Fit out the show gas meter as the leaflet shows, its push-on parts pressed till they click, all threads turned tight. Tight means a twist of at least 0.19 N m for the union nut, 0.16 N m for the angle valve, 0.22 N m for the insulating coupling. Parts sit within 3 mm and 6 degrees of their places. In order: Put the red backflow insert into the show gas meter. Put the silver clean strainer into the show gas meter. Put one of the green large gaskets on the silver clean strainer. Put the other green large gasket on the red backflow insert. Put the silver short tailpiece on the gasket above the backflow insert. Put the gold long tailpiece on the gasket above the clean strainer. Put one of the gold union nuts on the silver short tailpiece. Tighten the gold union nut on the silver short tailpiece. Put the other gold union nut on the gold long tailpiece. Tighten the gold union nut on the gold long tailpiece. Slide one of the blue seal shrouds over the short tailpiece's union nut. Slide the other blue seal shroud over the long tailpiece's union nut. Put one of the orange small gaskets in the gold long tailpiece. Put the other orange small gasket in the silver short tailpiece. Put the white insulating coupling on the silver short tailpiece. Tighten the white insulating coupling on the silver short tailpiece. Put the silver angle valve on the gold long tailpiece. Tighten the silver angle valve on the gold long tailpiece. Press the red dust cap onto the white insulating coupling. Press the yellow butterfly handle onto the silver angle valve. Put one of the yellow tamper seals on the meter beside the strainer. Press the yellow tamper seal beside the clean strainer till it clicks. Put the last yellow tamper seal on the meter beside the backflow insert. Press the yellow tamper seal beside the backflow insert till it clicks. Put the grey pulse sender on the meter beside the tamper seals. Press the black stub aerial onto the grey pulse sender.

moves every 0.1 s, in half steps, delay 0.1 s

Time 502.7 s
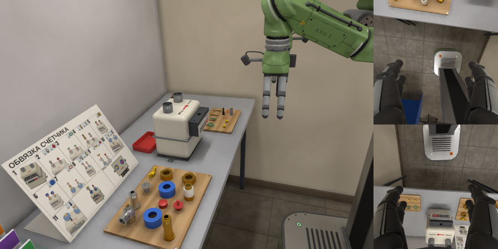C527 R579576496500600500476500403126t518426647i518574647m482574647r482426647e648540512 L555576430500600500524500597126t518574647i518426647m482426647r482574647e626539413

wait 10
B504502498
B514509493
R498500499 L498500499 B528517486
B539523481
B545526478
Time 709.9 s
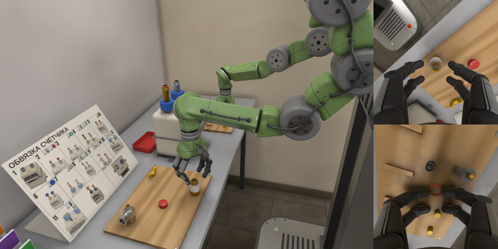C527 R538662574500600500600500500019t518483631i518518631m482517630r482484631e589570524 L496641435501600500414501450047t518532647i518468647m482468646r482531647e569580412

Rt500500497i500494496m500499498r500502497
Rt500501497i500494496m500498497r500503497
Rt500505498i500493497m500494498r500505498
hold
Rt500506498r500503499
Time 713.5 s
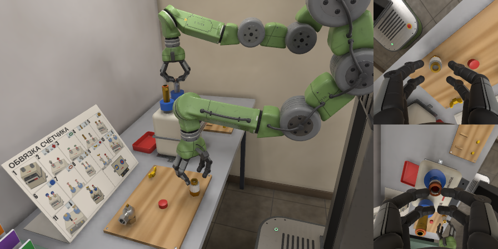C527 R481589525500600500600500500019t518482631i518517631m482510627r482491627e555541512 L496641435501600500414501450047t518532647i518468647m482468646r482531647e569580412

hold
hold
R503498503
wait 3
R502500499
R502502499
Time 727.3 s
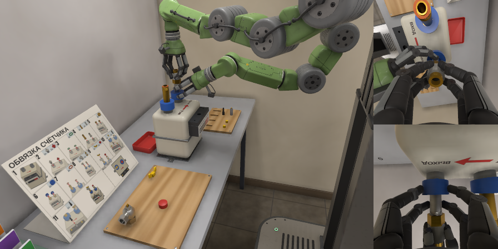C527 R483600530417548530466500406043t519470645i518529645m482517645r482482644e610586503 L481583530500600500422500562006t519511645i518489646m482487646r482514646e530526470

Re498496501 L502500499500610500500i502519491m502520491r502479490e498508501
L502500499502610499500i502519491m502520491r502479490
Re498498501 L502500499502610499500i502519491m502520491r502479490e497500499
L502500499500610500500i502519491m502520491r502479490
Re498498501 L502500499500608500500i502519491m502520491r502479490e498502501
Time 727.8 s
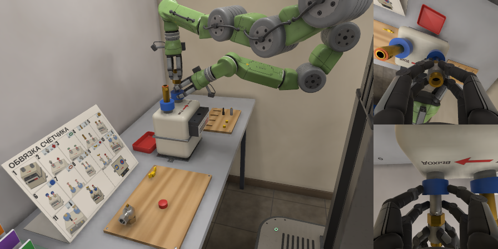C527 R483600530417548530466500406043t519470645i518529645m482517645r482482644e610585503 L481583530500600501513499599006t519511645i518489646m482487646r482514646e529526470

L502500499502608499500i502519491m502520491r502479490
Re498498501 L502500499502610499500i502519491m502520491r502479490e498502501
L504500498500604500500t499491496i502514494m502515494r502484493
Ri501454477m501460475r501535480 L503498497500568500500t500497499i501505498m501505498r501494498
L503496497502530499500t500501500i500499500m500499500r500501500
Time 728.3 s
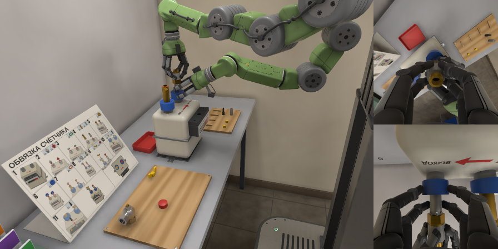C527 R483600530417548530466500406043t519470645i518529645m482517645r482482644e611584503 L481583531500600500589500546007t519511645i518489646m482486646r482515646e529525471

Lt500501500i500499500m500499500r500501500
L501496497500494500500t500502500i500499500m500499500r500502500
L501496497500454500500t500503500i500499500m500498500r500502500
L503498497500412500500t499506500i500493500m500495500r500505500
Rt499532487i501454477m501460475r501535480 L503498497500392500500t499508500i500490500m500493500r500507500
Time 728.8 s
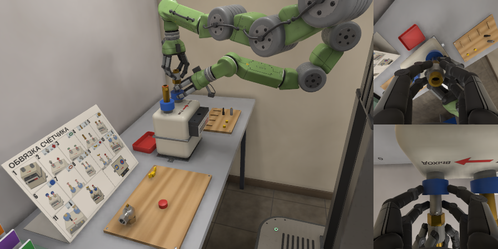C527 R483600530417548530466500406043t519470645i518529645m482517645r482482644e611584503 L481583531501600501580499560012t519515646i518486646m482483647r482518646e529526470

L503498497500390500500i500489500m500493500r500505500
Ri501454477m501460475r501535480 L501498497500390500500t500504501i500494500m500497500r500502500
Ri501454477m501460475r501535480 L501500497500390500500i500499500
Ri501454477m501460475r501535480 L501498497500390500500m500501500
Ri501454477m501460475r501535480 L501498497500390500500
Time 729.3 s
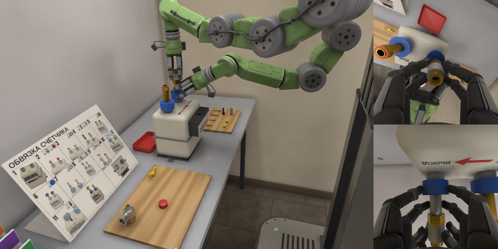C527 R483600530417548530466499406043t518470645i518529645m482517645r482482644e611584503 L481583530500600501490499599030t519522647i518476646m482477647r482523646e529531470

Ri501454477m501460475r501535480 L501498497500390500500
Ri501454477m501460475r501535480 L502500499500390500500
Ri501454477m501460475r501535480 L502500499500392500500
L501498497500392500500
L501498497500390500500
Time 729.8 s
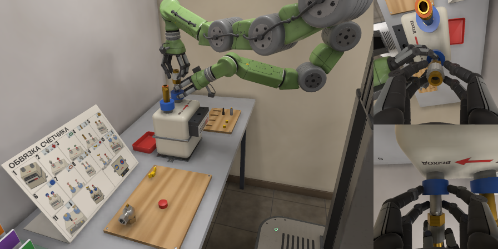C527 R483600530417548530466499406043t518470645i518529645m482517645r482482644e611584503 L481583531499600501410499543029t519523647i518477646m482477647r482523646e529535471

L501500497500390500500
L501498497500390500500
L503498497500390500500
L501498497500390500500
L501498497500390500500
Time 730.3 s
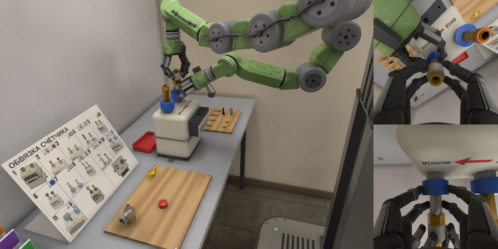C527 R483600530417548530466499406043t518470645i518529645m482517645r482482644e611584503 L481583530499600499417499444029t519523647i518477646m482477647r482523646e529536472

L501498497500392500500
L501500497500390500500
L501500497502390499500
L501498497502390499500
L501498497500390500500
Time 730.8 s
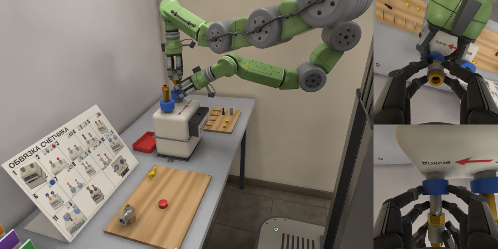C527 R483600530417548530466499406043t518470645i518529645m482517645r482482644e611584503 L481583530500600499506499400029t519523647i518477646m482477647r482523646e528536472

Re494522500 L501498497500390500500t500497500i500502500m500503500r500498500e498494501
L501498497500390500500t500495500i500504500m500505500r500496500
L501500497500398500500t500495500i500504500m500505500r500496500
L501498497500436500500t500495500i500504500m500505500r500496500
Lt500495500i500504500m500505500r500496500
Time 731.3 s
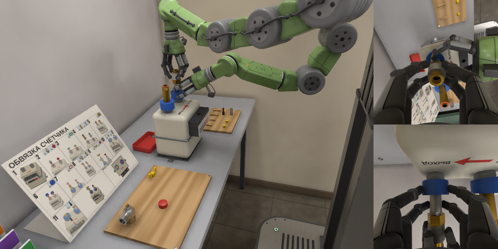C527 R483600530417548530466499406043t518470645i518529645m482517645r482482644e610587503 L481583531501600499586499448021t519518647i518481646m482482647r482519646e528535472

Lt500495500i500504500m500505500r500496500
Lt500500499i500504500m500505500r500496500
Lt500500499i500504500m500500499r500495500
Lt500495498i500503499m500504498r500497499
L504498498500506500500t500489497i500509497m500511496r500490496
L504498498500544500500t500486496i500514494m500517494r500485494
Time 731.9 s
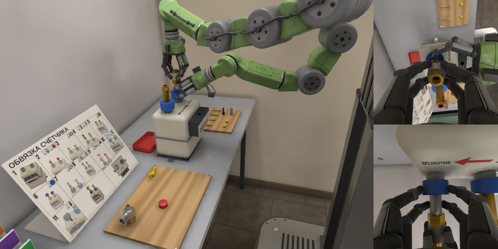C527 R483600530417548530466499406043t518470645i518529645m482517645r482482644e610587503 L481583530501600499587499452015t519516647i518485647m482485647r482516647e528535472

L501498497501586502500t500489496r500486494
L502498499502606499500t499490495i500515493m500516493r500486494
L504498498500610500500t499489495i500517492m500517492r500485493
L504498498500610500500t499487494i500519491m500519491r500483492
L504498498500610500500r500482492
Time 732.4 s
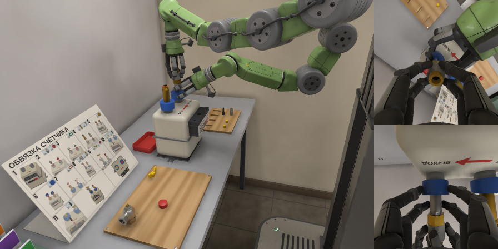C527 R483600530417548530466499406043t518470645i518529645m482517645r482482644e610587503 L481583530500600499532499405009t520512646i518486646m482488646r482513646e528535472

L504498498500610500500m500519491
L504496498500610500500
L503496497500610500500
L503498497500610500500
L503498497500608500500
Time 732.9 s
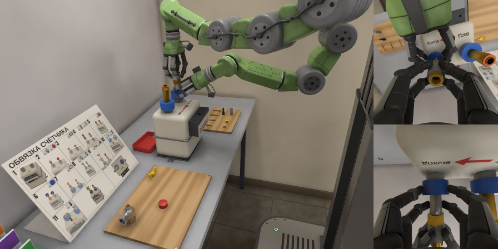C527 R483600530417548530466499406043t518470645i518529645m482517645r482482644e610587503 L481583531499600499435499424009t520512646i518487645m482488646r482513645e529534472

L503496497500608500500
L503496497500610500500
L503498497500610500500
L503498497500608500500
L503496497500608500500
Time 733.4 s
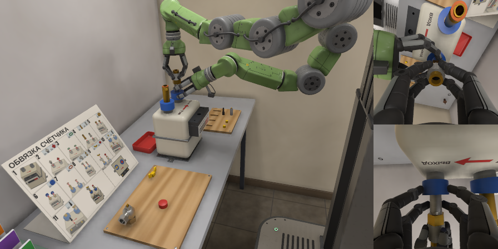C527 R483600530417548530466499406043t518470645i518529645m482517645r482482644e610587503 L481583530499600500401499516009t520512646i518487645m482488646r482513645e530532471

L501496497500610500500
L501498497500610500500
L500496496500608500500
L500496496500608500500
L501496497500610500500
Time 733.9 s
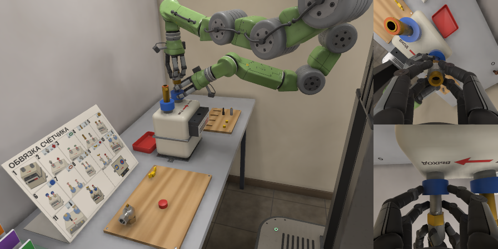C527 R483600530417548530466499406043t518470645i518529645m482517645r482482644e610587503 L481583530499600500462499593009t520512646i518487645m482488646r482513645e530528470

L501496497500610500500
L501496497499610498500
L501496497499610498500
L499496498502610499500
L501496497502602499500t499490496i501514494m501514494r501486494
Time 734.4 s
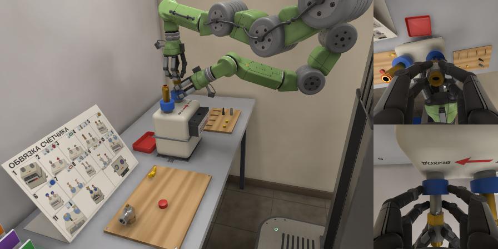C527 R483600530417548530466499406043t518470645i518529645m482517645r482482644e610587503 L481583530501600500560500580009t520512646i518487645m482488646r482513645e530522470

L501496497500566500500t499497499i500505498m500505498r500495498
L502496499500530500500t500501500i500499500m500499500r500501500
Lt500501500i500499500m500499500r500501500e500548500
L503496497500494500500t500502500i500499500m500499500r500501500
L503498497500454500500t500502500i500498500m500498500r500502500
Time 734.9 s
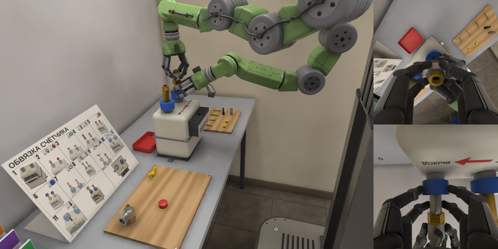C527 R483600530417548530466499406043t518470645i518529645m482517645r482482644e610587503 L481583530501600500592499539012t520513646i518485646m482487646r482515646e529518470

L502498499500412500500t499507500i500494500m500493500r500506500
L501498497500394500500t499509500i500491500m500491500r500509500
L503500497500390500500t499507500m500491499r500509500
L503500497500390500500t499503500i500497501m500496500r500504501
L503500497500390500500m500499500r500500501
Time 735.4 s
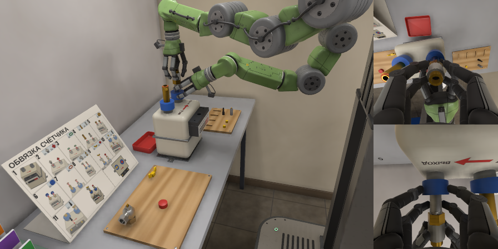C527 R483600530417548530466499406043t518470645i518529645m482517645r482482644e610587503 L481583530501600501541499591029t519522647i518477646m482478646r482522646e530524470

L501500497500390500500
L501500497500390500500i500501500m500501500
L501500497498390501500
L502500499499392498500
L502498499500392500500
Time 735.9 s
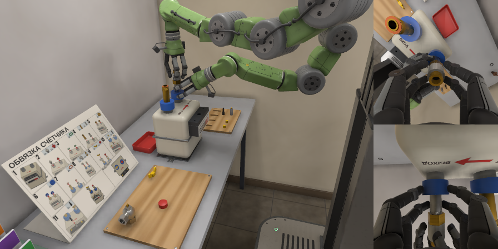C527 R483600530417548530466499406043t518470645i518529645m482517645r482482644e610587503 L481583530499600501442499581030t518523647i518477647m482477646r482523647e530530470

L501498497500390500500
L501498497500390500500
L501498497500390500500
L503498497500390500500
L501498497500390500500
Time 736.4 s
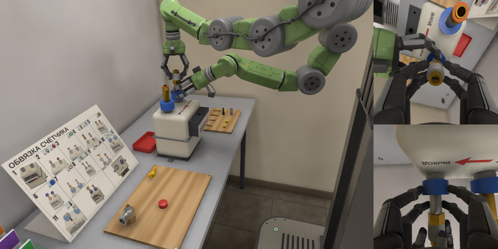C527 R483600530417548530466499406043t518470645i518529645m482517645r482482644e610587503 L481583530499600500400499492030t518523647i518477647m482477646r482523647e529534471

L502500499500390500500
L501500497500390500500
L501498497500392500500
L501498497500390500500
L501498497500390500500
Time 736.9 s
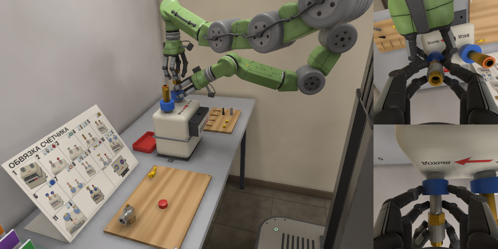C527 R483600530417548530466499406043t518470645i518529645m482517645r482482644e610587503 L481583530500600499456499410030t518523647i518477647m482477646r482523647e529535472

L501500497500392500500
L501498497500390500500
L501498497502390499500t500497500i500503500m500502500r500496500
L501498497503390501500t500495500i500505500m500504500r500494500
L503498497500398500500i500505500m500504500
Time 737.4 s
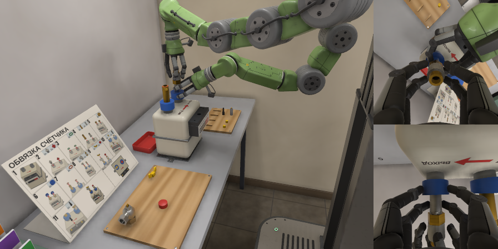C527 R483600530417548530466499406043t518470645i518529645m482517645r482482644e610587503 L481583530501600499554499416029t518522646i518478647m482477646r482522647e528536472

Rm501461476 L503498497500436500500t500495500i500505500m500504500r500494500
Lt500495500i500505500m500504500r500494500
L501500497t500495500i500505500m500504500r500494500
L501498497500500500500t500495500i500501499m500504500r500499499
Lt500501500i500500499m500505500
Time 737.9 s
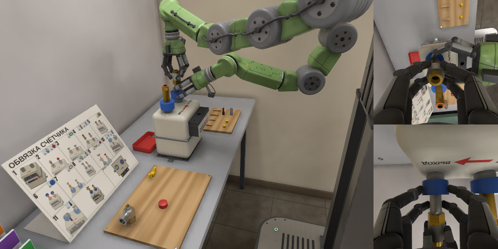C527 R483600530417548530466499406043t518470645i518529645m482517645r482482644e610587503 L481583530501600500588499452015t518515647i518484647m482483647r482515648e528537472

Lt500495497i500509496m500507497r500490496
L502500499500508500500t500490495i500517494m500513494r500482493
L502500499500546500500t500488495i500517494m500514494r500482493
L501498497500588500500t500490496
L501498497500606500500t500490496i500516494m500513495r500483493
L502498499500608500500t500489496i500519493m500515494r500481492
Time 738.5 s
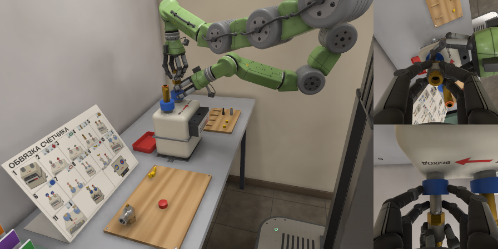C527 R483600530417548530466499406043t518470645i518529645m482517645r482482644e610587503 L481583530501600499567499426011t519512646i518486646m482486646r482513646e528536472

L502498499500610500500t499487494i500521491m500517492r500479490
L504498498500610500500i500521490m500518492r500478490
L504498498500610500500t499487494i500521490
L504498498500610500500
L504498498500610500500
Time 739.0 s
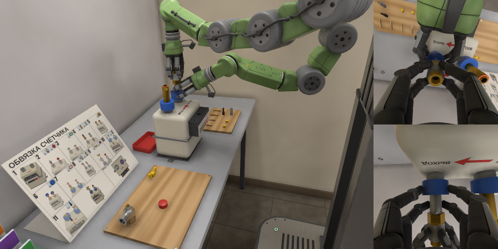C527 R483600530417548530466499406043t518470645i518529645m482517645r482482644e610587503 L481583530500600499471499404010t519512646i518486646m482487645r482512646e529535472

L504498498502608499500
L503498497500610500500
L503498497500610500500
L504498498500608500500
L503498497500608500500
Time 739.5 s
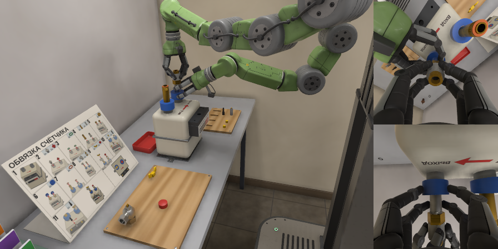C527 R483600530417548530466499406043t518470645i518529645m482517645r482482644e610587503 L481583530499600500403499475010t519512646i518486646m482487645r482512646e529534471

L503498497500610500500
L503498497500610500500
L503498497500610500500
L503498497500608500500
L501498497500610500500
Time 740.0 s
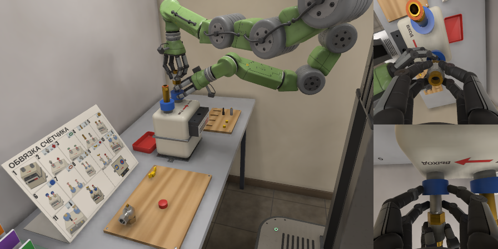C527 R483600530417548530466499406043t518470645i518529645m482517645r482482644e610587503 L481583530499600500429499570010t519512646i518486646m482487645r482512646e530532470

L501498497499610498500
L503498497499608498500
L501498497502608499500
L501498497502610499500
L501496497500610500500
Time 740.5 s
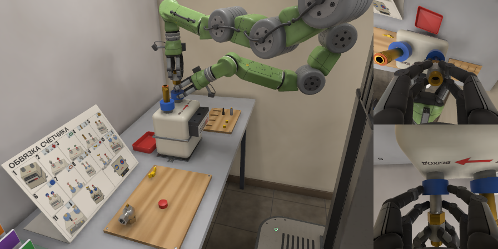C527 R483600530417548530466499406043t518470645i518529645m482517645r482482644e610587503 L481583531500600501523499597009t519512646i518486646m482487645r482512646e530527470

L501496497500610500500
L501498497500602500500t499490496i501516493m501514494r501483493
L501498497500566500500t500497499i500506498m500505498r500494498
L501498497500530500500t500501500i500499500m500499500r500501500
Lt500501500i500499500m500499500r500501500
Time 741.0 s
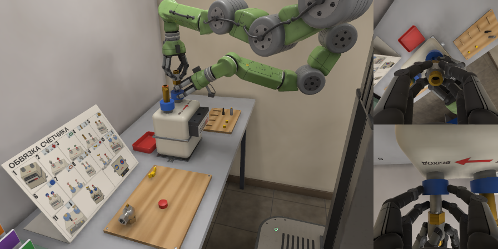C527 R483600530417548530466499406043t518470645i518529645m482517645r482482644e610587503 L481583530501600500590499543010t519512646i518486646m482487646r482513647e530521470

L501498497500494500500t500502500i500499500m500498500r500501500
L501498497500454500500t500502500i500499500m500498500r500501500
L501500497500412500500t499506500i500495500m500494500r500507500
L501500497500394500500t499508500i500492500m500492500r500509499
L503500497500390500500r500509499
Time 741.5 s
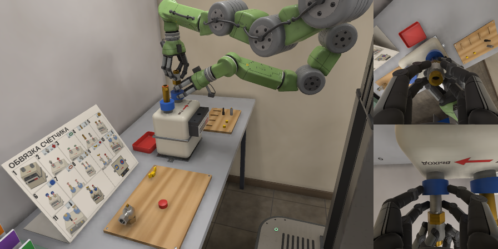C527 R483600530417548530466499406043t518470645i518529645m482517645r482482644e610587503 L481583530500600501574499567018t519517646i518483646m482483646r482516647e530523470

L503500497500390500500t500503500i500497500m500497500r500504499
L502498499500390500500r500501500
L502498499500390500500
L501498497500390500500
L501500497500390500500r500499500
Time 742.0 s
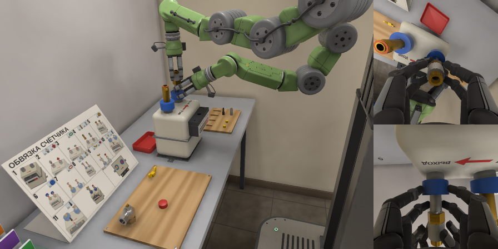C527 R483600530417548530466499406043t518470645i518529645m482517645r482482644e610587503 L481583530500600501480499598030t519523646i518477647m482477646r482524646e530529470

L501500497500392500500
L504498498500390500500
L501498497500390500500
L501498497500390500500
L501500497500390500500
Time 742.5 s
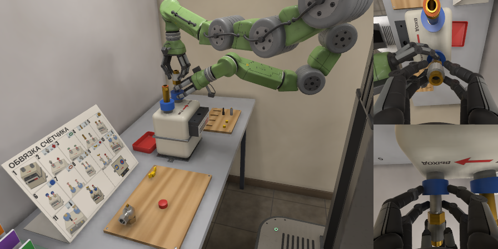C527 R483600530417548530466499406043t518470645i518529645m482517645r482482644e610587503 L481583530499600500406499533030t519523646i518477647m482477646r482523646e529534471

L501500497500390500500
L502498499500390500500
L501498497500390500500
L501498497500390500500
L503500497500390500500
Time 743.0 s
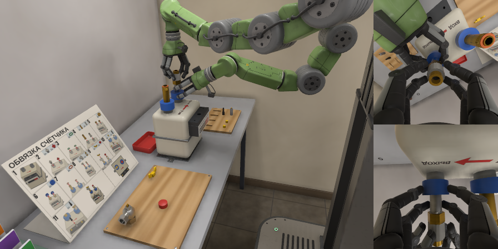C527 R483600530417548530466499406043t518470645i518529645m482517645r482482644e610587503 L481583530499600499423499436030t519523646i518477647m482477646r482523646e529535472

L501498497500392500500
L501498497500392500500
L501500497500390500500
L501498497500390500500
L501498497500390500500t500498500i500503500m500502500r500498500
